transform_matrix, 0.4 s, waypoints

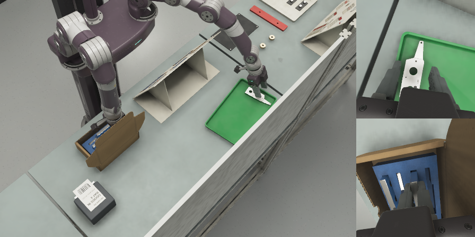R 336 -232 83, 1 0 -100, 100 1 1, 12. L 634 398 66, 43 9 -90, 20 -98 0, 52. Base. Camera 1023 -636 1578, -32 37 -87, 71 70 4
right matrix: -0.013 1.000 0.005 0.336 1.000 0.013 -0.001 -0.232 -0.001 0.005 -1.000 0.083; gripper: 0.012
left matrix: 0.879 0.204 0.432 0.634 0.181 -0.979 0.093 0.398 0.441 -0.004 -0.897 0.066; gripper: 0.052
base: 0.000 0.000 0.000

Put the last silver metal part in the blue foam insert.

right matrix: -0.013 1.000 0.005 0.336 1.000 0.013 -0.002 -0.233 -0.002 0.005 -1.000 0.073; gripper: 0.000
left matrix: 0.879 0.204 0.431 0.635 0.181 -0.979 0.093 0.396 0.441 -0.003 -0.897 0.044
